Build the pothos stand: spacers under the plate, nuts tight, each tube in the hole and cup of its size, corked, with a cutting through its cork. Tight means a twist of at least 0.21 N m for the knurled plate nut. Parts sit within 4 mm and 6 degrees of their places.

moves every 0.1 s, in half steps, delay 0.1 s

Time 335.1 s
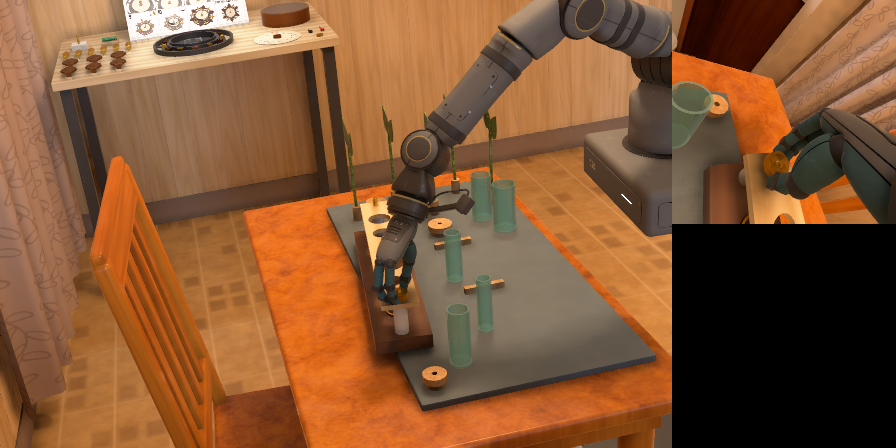C526 R503686565500600499433499426019t506521604i516552605m504553605e579593607

Rt512518495i500489496m500495498
Rt499500500i500499500m500499500
Rt500499500i500501500m500501500
Rt501498500i499502500m500502500
R498500502t502498500i499502500m500502500
R498500502t502498500i499503500m500503500
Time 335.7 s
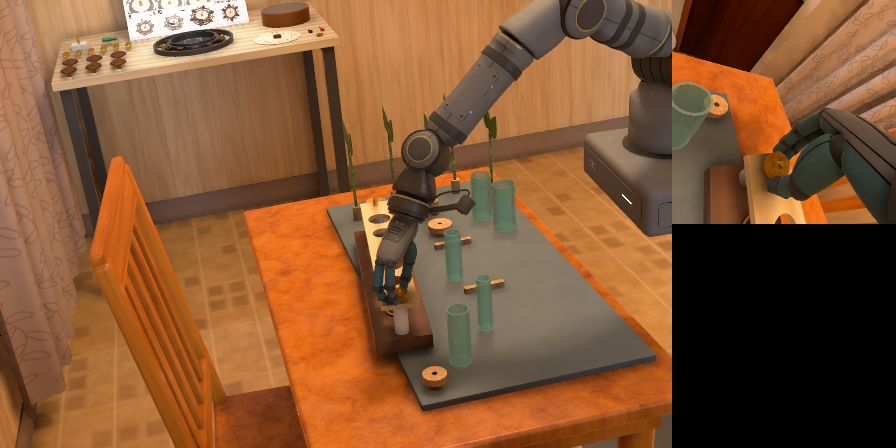C526 R504686565500600499432499426023t504519604i517554606m504555605e579593607

R498500502500502500500t504494500i500509500m500509500
Rt505492500i501514499m500514499
Rt506493500i502513499m500514499
Rt506496501i501505500m500510500
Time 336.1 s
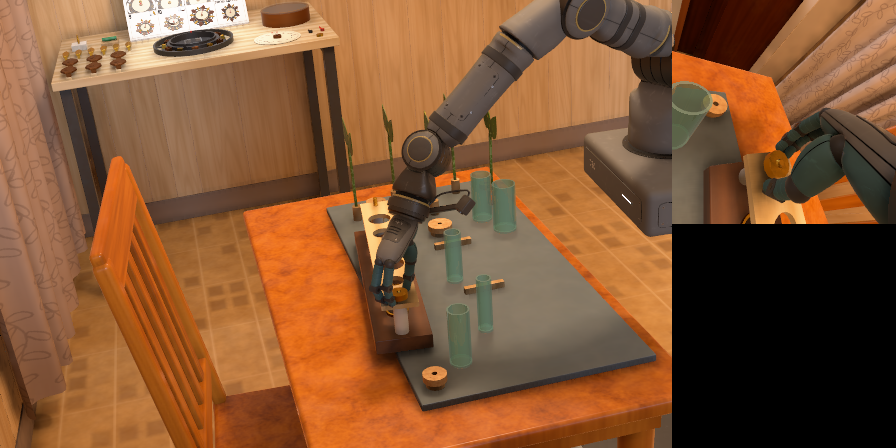C526 R503686565500600499432500427036t508514604i516563605m504563605e579593606

Ri501499501m500501501
Rt504500501m500497501
Ri500498500m500496500
Rt501503500i500498500m500499500
